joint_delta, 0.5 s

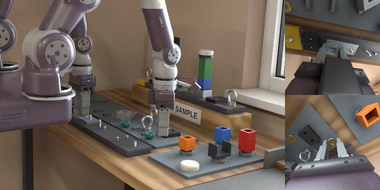R joints 3 29 19 111 0 21 28, 406 -204 48, 0 0 -100, -52 -86 0, 29. L joints -17 10 39 120 0 11 16, 305 113 45, 0 0 -100, -2 -100 0, 40. Torso joints 650. Base. Camera -398 -1258 448, 56 80 -22, 83 -56 4

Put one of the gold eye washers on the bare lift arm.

R502476502523500499477492 L502501501499500499503512 B500500500
